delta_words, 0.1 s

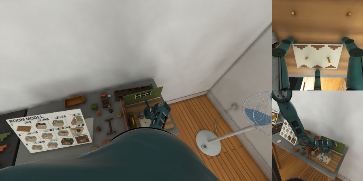R 101 883 323, 0 100 2, 98 1 -22, 148, tips 0 -83 152, 72 41 152, -71 41 152. Base. Camera 922, 0 83 55, 100 0 0

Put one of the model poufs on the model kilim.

R left 1 up 18 tipaway 0t500501499i500500500m500500501 B500500500
